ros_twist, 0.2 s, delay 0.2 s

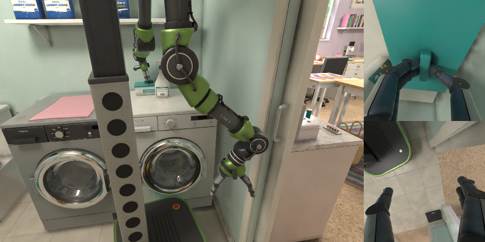R 253 -287 731, 7 -3 -100, 94 -34 8, 126, tips 0 -75 146, 12 74 147, -12 74 147. L 146 779 949, 20 -8 -98, 18 98 -4, 12, tips 0 15 144, 12 -14 146, -12 -14 146. Base. Camera -101 -761 1282, 29 87 -41, 95 -33 -2

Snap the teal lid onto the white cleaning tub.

right_twist: {linear: {x: 0.000, y: -0.002, z: -0.001}, angular: {x: 0.00, y: 0.00, z: 0.00}}
right_gripper: {position: 0.126}
right_thumb: {thumb_x: 0.000, thumb_y: 0.000, thumb_z: 0.000}
right_index: {index_x: 0.000, index_y: 0.000, index_z: 0.000}
right_middle: {middle_x: 0.000, middle_y: 0.000, middle_z: 0.000}
left_twist: {linear: {x: 0.000, y: -0.001, z: -0.005}, angular: {x: 0.00, y: 0.00, z: 0.00}}
left_gripper: {position: 0.000}
left_thumb: {thumb_x: 0.000, thumb_y: 0.000, thumb_z: 0.000}
left_index: {index_x: 0.000, index_y: 0.000, index_z: 0.000}
left_middle: {middle_x: 0.000, middle_y: 0.000, middle_z: 0.000}
cmd_vel: {linear: {x: 0.000, y: 0.000}, angular: {z: 0.00}}
